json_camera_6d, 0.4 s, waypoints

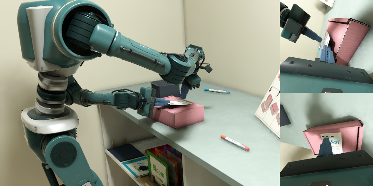R 183 11 1650, -14 80 59, 49 57 -66, 0. L 109 40 1608, 85 6 52, -14 98 12, 0. Base. Camera 1338, -8 -96 -25
{"right": {"position": [0.183, 0.011, 1.650], "rotation": [0.863, -0.193, 0.466, 0.485, 0.570, -0.663], "gripper": 0.000}, "left": {"position": [0.109, 0.040, 1.608], "rotation": [0.502, 0.174, -0.847, -0.137, 0.983, 0.120], "gripper": 0.000}, "base": [0.000, 0.000, 0.000]}

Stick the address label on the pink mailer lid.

{"right": {"position": [0.184, 0.025, 1.655], "rotation": [0.864, -0.194, 0.465, 0.485, 0.570, -0.663], "gripper": 0.000}, "left": {"position": [0.109, 0.040, 1.608], "rotation": [0.503, 0.174, -0.847, -0.142, 0.983, 0.117], "gripper": 0.000}, "base": [0.000, 0.000, 0.000]}
